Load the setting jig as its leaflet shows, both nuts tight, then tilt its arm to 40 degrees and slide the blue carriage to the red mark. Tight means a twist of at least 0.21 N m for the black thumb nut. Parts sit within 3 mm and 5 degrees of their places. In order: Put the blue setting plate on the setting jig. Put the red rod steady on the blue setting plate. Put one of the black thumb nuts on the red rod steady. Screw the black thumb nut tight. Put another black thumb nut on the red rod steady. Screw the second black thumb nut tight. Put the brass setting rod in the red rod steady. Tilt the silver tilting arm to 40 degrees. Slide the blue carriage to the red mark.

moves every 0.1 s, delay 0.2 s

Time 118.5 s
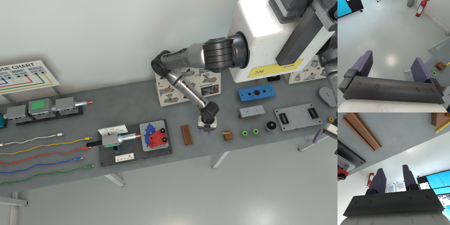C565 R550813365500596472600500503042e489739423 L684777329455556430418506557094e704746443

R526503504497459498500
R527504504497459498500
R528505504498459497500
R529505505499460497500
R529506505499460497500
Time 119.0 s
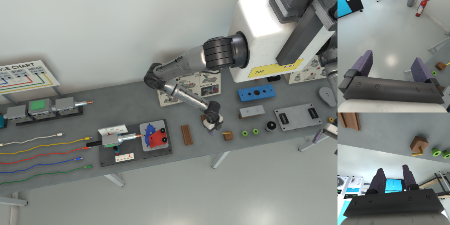C565 R564815367523594476571501570042e483742403 L684777329455556430418506557094e704746443

R531508506499459496500
R532510506500459496500
R532512505500463496500
R531516505500469497500
R525516505501479498500
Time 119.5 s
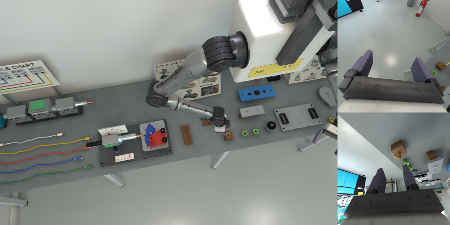C565 R578819370538592495513500599042e486746385 L684777329455556430418506557094e704746443

R516514503501490499500
R507509501
R502505501
R501502500
hold
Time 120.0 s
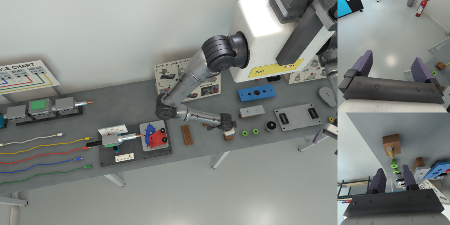C565 R588826372540591508481500598042e495751375 L684777329455556430418506557094e704746443

hold
hold
R501503500
R502507500
R503514500
R503519500
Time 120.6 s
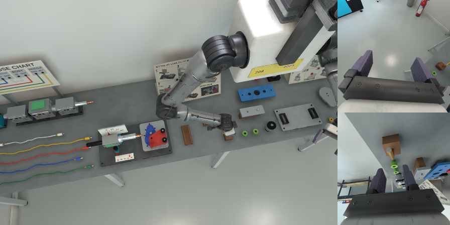C565 R589828372540591508481500598042e496752375 L684777329455556430418506557094e704746443

R503520501
R503518501500501500500
R502512501
R501507500
hold
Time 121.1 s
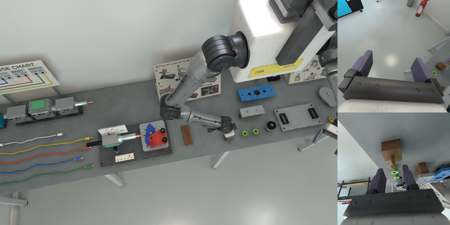C565 R590836372541591508481500598042e500754375 L684777329455556430418506557094e704746443

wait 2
R500500500500500500460
R500500500500500500460
R500500500500500500460
R500500500500500500460
hold
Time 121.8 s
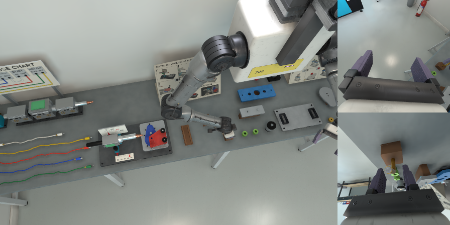C565 R591838372541591507482500598036e501755376 L684777329455556430418506557094e704746443

hold
hold
hold
R500498500
R500496500
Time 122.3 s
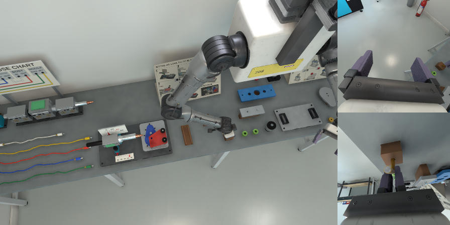C565 R591838372541591507482500598009e501755376 L684777329455556430418506557094e704746443

R500491499
R500486499
R500483499
R499482500
R494478499500499500500
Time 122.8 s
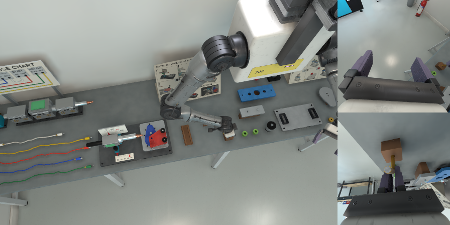C565 R591834372541591508482500598009e500754375 L684777329455556430418506557094e704746443

R486473499500498500500
R473470497500493499500
R460472496501487498500
R450475494501483497500
R446479493501480497500
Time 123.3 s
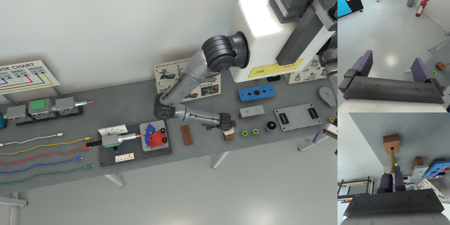C565 R585822372541591509478500597009e491748373 L684777329455556430418506557094e704746443

R445482494502477497500
R445485494502476497500
R443486494502475497500
R443487495503474497500
R443489494503473498500
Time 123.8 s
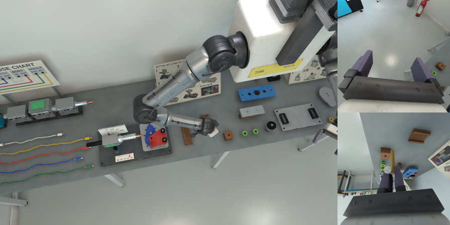C565 R555810368538588528440500580009e469720357 L684777329455556430418506557094e704746443

R442490494503472498500
R441491495504472498500
R441492494504472498500
R441494494504473499500
R441495493503474499500
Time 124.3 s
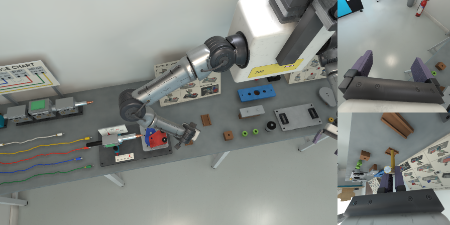C565 R527805365525585546412500547009e462705354 L684777329455556430418506557094e704746443

R440497493503476499500
R440499493503477500500
R441502493503478500500
R442505492503480500500
R449509493502485501500
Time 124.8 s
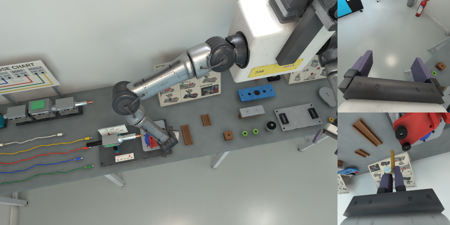C565 R493803362501581558400500501009e457695356 L684777329455556430418506557094e704746443

R463513495501491501500
R479514497
R490511498
R495507499
R498504500
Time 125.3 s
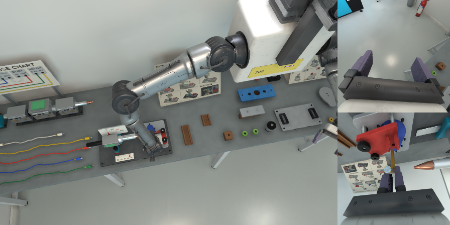C565 R474808359489579560402500482009e458696356 L684777329455556430418506557094e704746443

hold
hold
hold
R501502501500499498500
R501504501500498497500
R501505501
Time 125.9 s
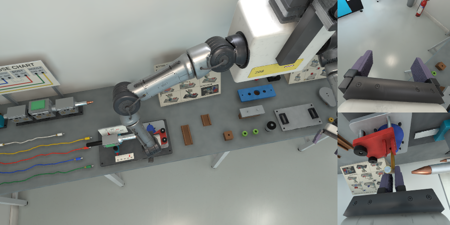C565 R473810359489580559402500482009e458698356 L684777329455556430418506557094e704746443

R500505500
R500504499499500499500
R500503498
R500503498500500500500
R501502499
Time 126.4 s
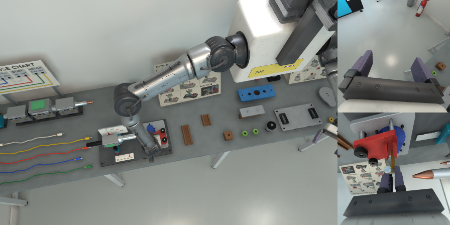C565 R473812359491580559402503481009e459699356 L684777329455556430418506557094e704746443

hold
hold
R500500501497500499500
R499500502495500499500
R499500504492500498500
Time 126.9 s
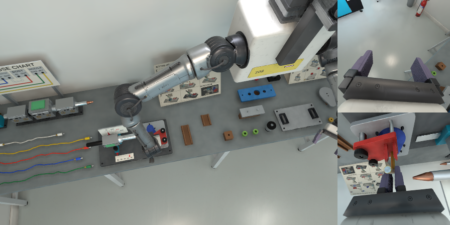C565 R473813359490580559402503481009e459700355 L684777329455556430418506557094e704746443

R498501506489500498500
R498502507487500498500
R498504507488500498500
R499508505491500498500
R500512504493500498500
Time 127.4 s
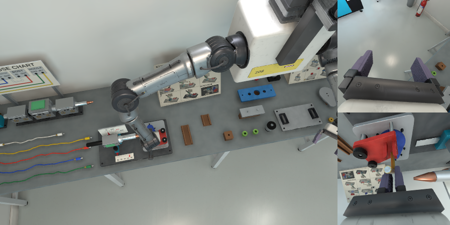C565 R472813361493589546402502480009e457695359 L684777329455556430418506557094e704746443

R500515502496500499500
R500515501498500500500
R500513500499500500500
R499509500499500500500
R499506500
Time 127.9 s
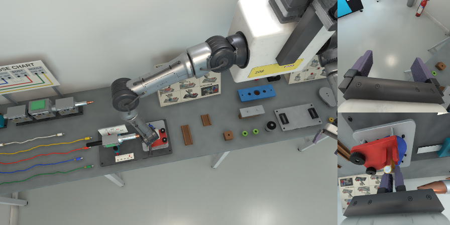C565 R472820363495593536402502480009e457699360 L684777329455556430418506557094e704746443

R500504500
hold
hold
hold
R500500500500500500510
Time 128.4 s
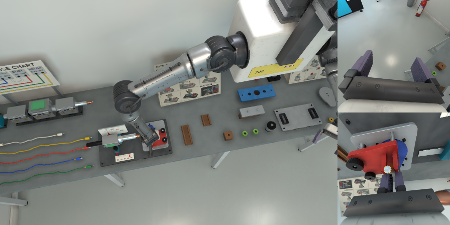C565 R472823363495594535402502480009e458701359 L684777329455556430418506557094e704746443

R500500500500500500509
hold
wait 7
R500500499
R500500499501501501500
R501499499501501502500e501500496
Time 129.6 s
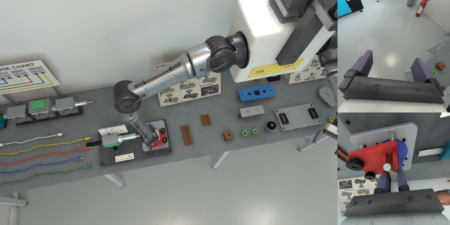C565 R472823363495593535402502480018e458701359 L684777329455556430418506557094e704746443

R501499499501501502500e501500496
Re501500497
R500500500501501501500
R500500500
hold
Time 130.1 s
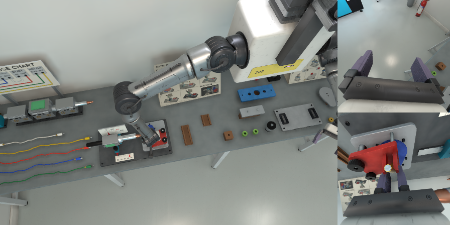C565 R472823363493593536402500481018e458701358 L684777329455556430418506557094e705746443

hold
hold
R500500500500500500482
hold
hold
hold
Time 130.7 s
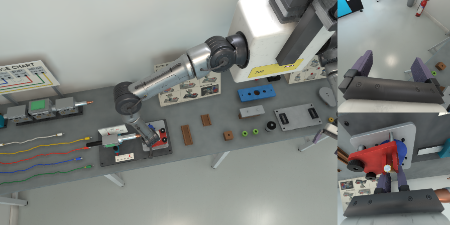C565 R472823363493593537402500482013e459701358 L684777329455556430418506557094e704746443

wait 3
R500499500
hold
R500498500499500500500
R500499500498501501500
R500500500498501501500
R501501500498501501500
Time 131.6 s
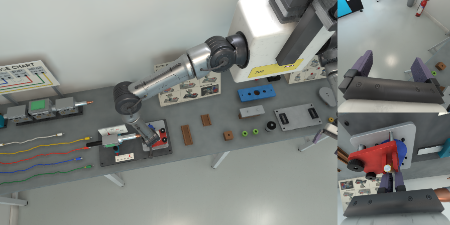C565 R472822363493593536402500482009e458700358 L684777329455556430418506557094e704746443

R501502500
R500502500499500500500
hold
hold
R500501500500500500533
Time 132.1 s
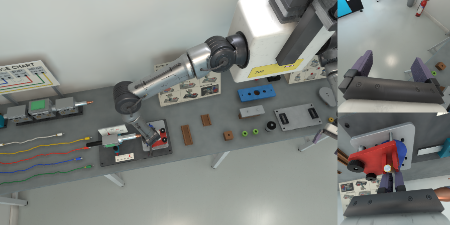C565 R472823363493594534401498483009e458700358 L684777329455556430418506557094e704746443

hold
hold
hold
hold
hold
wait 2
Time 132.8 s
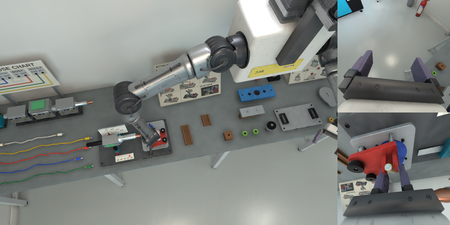C565 R472823363493594534401498483032e458701358 L684777329455556430418506557094e704746443

R500499500
R500495499
R501490498
R504478497
R507465496
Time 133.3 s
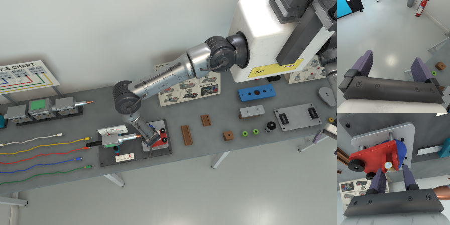C565 R473821362493594534401498483042e458699359 L684777329455556430418506557094e704746443

R511456495
R515452496
R519452497500500500500
R521452498
R523454499
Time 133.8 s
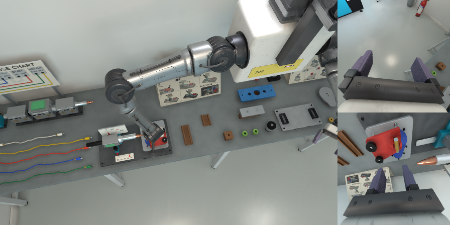C565 R478802361492594534401498483042e454686362 L684777329455556430418506557094e704746443

R523458500
R519468501
R513480500
R507490500
hold
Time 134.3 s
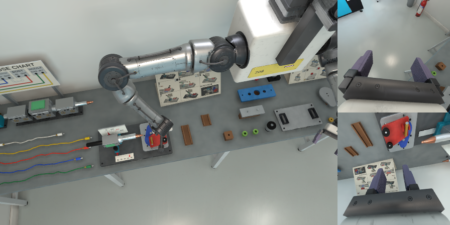C565 R488781360492594534402498483042e451671368 L684777329455556430418506557094e704746443

hold
hold
B500498501
B500492506
B500482512
B500472519
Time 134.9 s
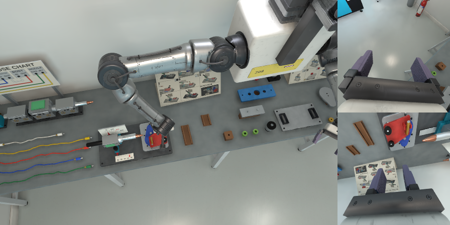C565 R489780360492594534402498483042e451670368 L684777329456556430418506557094e704746443

B499463526
B497455532
B496447537
B495441540
B492436544
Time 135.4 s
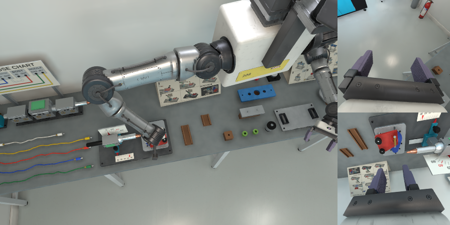C565 R476780348489594533403498474042e439670354 L673777334462556427413506550094e686746448

B489433547
B487430549
B485430549
B482431549
B480434547
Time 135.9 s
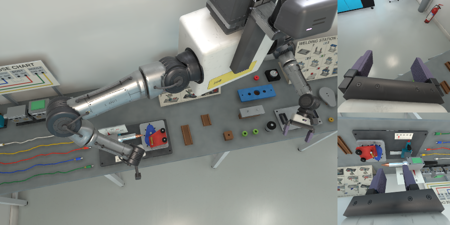C565 R453780324484594531409498459042e416670326 L649777343474556421406506535094e645746458

B479437545
B478442542
B478449539
B480456534
B483464528
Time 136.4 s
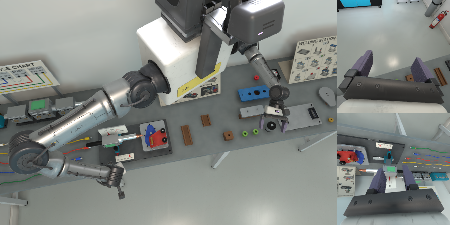C565 R432780304479594528417498444042e396670298 L623777355488556418402506519094e599746466

B486472522
B490481515
B494490508
hold
hold
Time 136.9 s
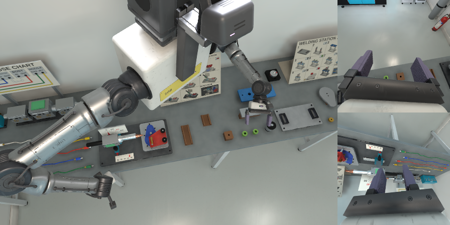C565 R423780294477594526422498438042e386670283 L609777361494556418401505510094e573746470

hold
R500500500
hold
hold
R494503505498504501500
R487506511496510503500
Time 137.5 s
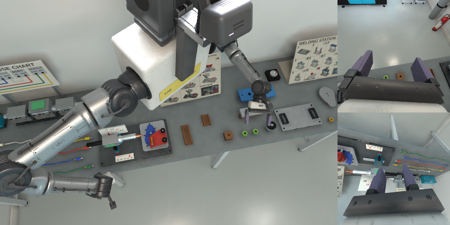C565 R423780294477594526422498437042e386670283 L609777361495556418401506510094e571746470

R481509517493521508500
R478510519490531513500
R478510520489537517500
R480510520491538518500
R482509519494538519500
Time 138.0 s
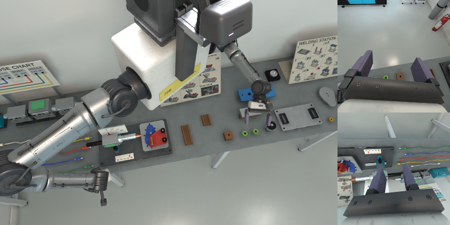C565 R415784301472593524407481468042e385671283 L609777361495556418401506510094e571746470

R482508519496537520500
R484508520499537520500
R485508520501536519500
R487508520504536519500
R487508521506535518500
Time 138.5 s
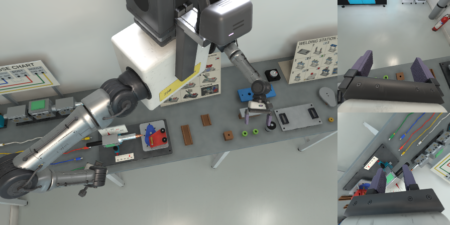C565 R406788310462585536417451527042e387677281 L609777361495556418401506510094e571746470

R488509522508534516500
R489510523510534515500
R490513526511532513500
R491516530511529510500
R492520534507518506500
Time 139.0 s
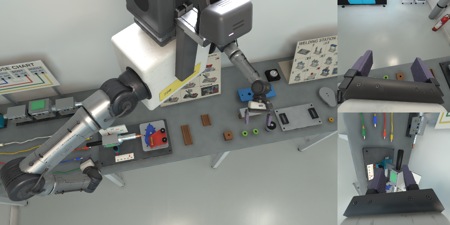C565 R399793323473565571471424559042e389686280 L608777361495556418401506510094e571746470

R493524536e508529501
R495523533
R495520527
R495516523
R496514520
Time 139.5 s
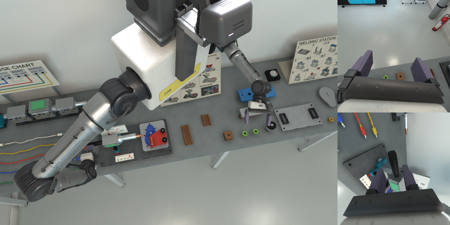C565 R396804340485557581489418556042e392700282 L609777361495556418401506510094e571746470

R498511516
R497508512
R498506509
R499504506
R500503504
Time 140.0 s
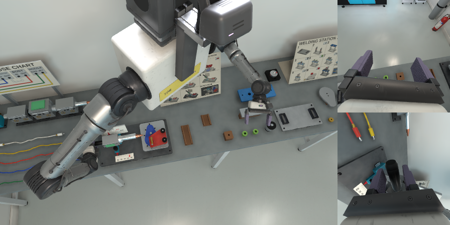C565 R394810349485557580489418556042e394707284 L609777361495556418401506510094e571746470

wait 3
R500500500500500500460
R500500500500500500460
R500500500500500500460
hold
R500500500500500500462
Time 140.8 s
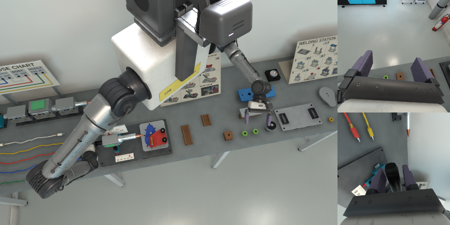C565 R393811350485557580489418556042e394708284 L609777361495556418401506510094e571746470

hold
hold
hold
R500498500500500502500
R499494500499500506500
R500488500498500513500
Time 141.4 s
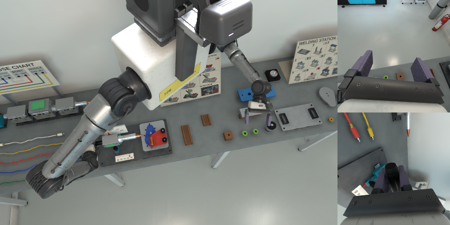C565 R393811350485557580489418556026e394708284 L609777361495556418401506510094e571746470

R501482500497500521500
R503478501496500525500
R505477501495501527500
R507478501495501526500
R508480501496501524500
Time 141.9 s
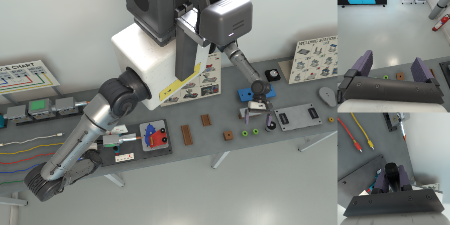C565 R394803350466555577515423562026e395705281 L608777361495556418401506510094e571746470

R508484501497501519500
R506489501498501514500
R504493501499501508500
R502496500500501504500
R501498500
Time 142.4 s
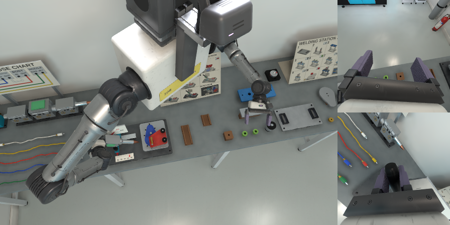C565 R397796351449545573538436567026e397706280 L609777361495556418401506510094e571746470

hold
hold
R500499500500501500521
hold
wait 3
R501500500500501500500
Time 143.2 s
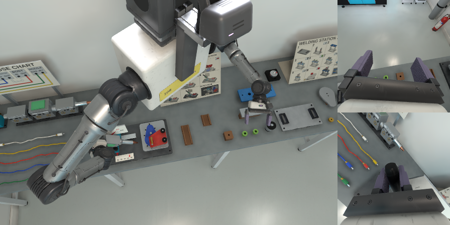C565 R398795351447544573541438567033e397706280 L609777361495556418401506510094e571746470

hold
hold
R501500499
R502498497
R505496492
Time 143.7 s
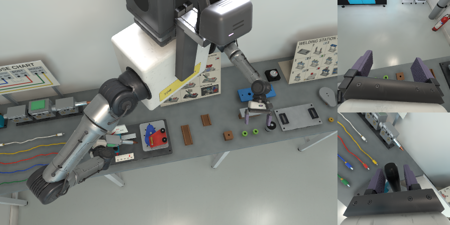C565 R398795351448544573542438566047e397706280 L609777361495556418401506510094e571746470

R508493488
R513491482
R518491475500501501500
R522502472498505504500
R524523474495510508500e516515493
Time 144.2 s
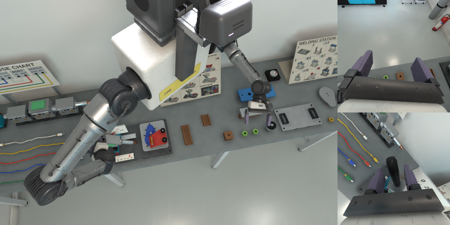C565 R402791345448544573542438566047e397703279 L608777361495556418401506510094e571746470

R524540481493515513500e524529494
R522549488492519517500
R517552495492522519500
R514553502492523520500
R512552509494522521500
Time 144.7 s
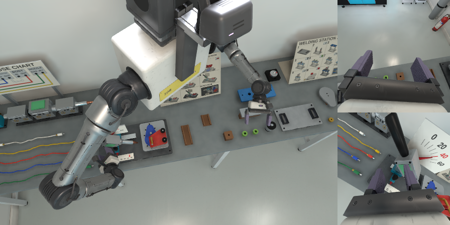C565 R414807334458542581569456558047e405712276 L609777361495556418401506510094e571746470

R510551516496522521500
R506547524498520519500
R502540530499517517500
R500530530499513512500
R498519525499507507500
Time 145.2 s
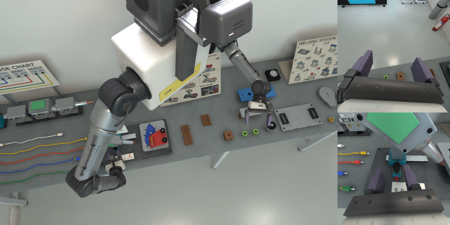C565 R419833342477535591596490528047e416735288 L609777361495556418401506510094e571746470

R497510516499503503500
R498505509
R499503505
hold
R500500501
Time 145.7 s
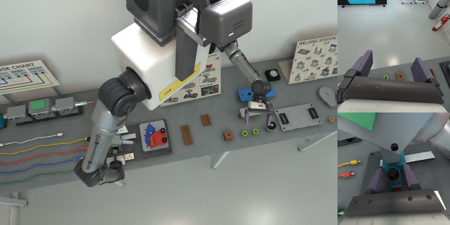C565 R418841352483534592598500518047e418744299 L609777361495556418401506510094e571746470

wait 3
R500500500500500500460
R500500500500500500460
R500500500500500500460
hold
R500500500500500500461
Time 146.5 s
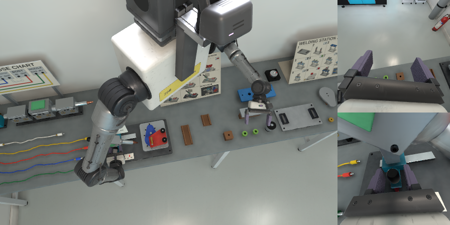C565 R418841352483534592598500519039e418744299 L609777361495556418401506510094e571746470

hold
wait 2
R502500500
R505500501e505501497
R510500502
R518500503
